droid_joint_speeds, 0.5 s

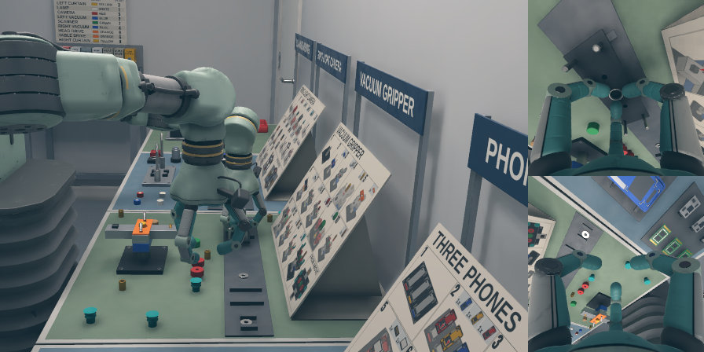R joints 120 45 -118 105 -100 94 17, 483 -256 149, 0 0 -100, -99 -12 0, 44, tips 0 -30 133, 26 15 133, -26 15 133. L joints 79 33 -82 87 -137 113 16, 552 181 18, 0 1 -100, 100 -1 0, 20, tips 0 18 132, 16 -9 133, -16 -9 133. Torso joints 332. Base. Camera 504 -1087 523, 8 96 -28, 100 -7 4

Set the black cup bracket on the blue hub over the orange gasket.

[0.00, 0.00, 0.00, 0.00, 0.00, 0.00, 0.00, 0.69, 0.000, 0.000, 0.000, 0.000, 0.000, 0.000, 0.000, 0.000, 0.000, 0.00, 0.00, 0.00, 0.00, 0.00, 0.00, 0.00, 1.00, 0.000, -0.013, -0.007, -0.016, 0.009, -0.011, 0.016, 0.009, -0.011, 0.000, 0.000, 0.000, 0.000]
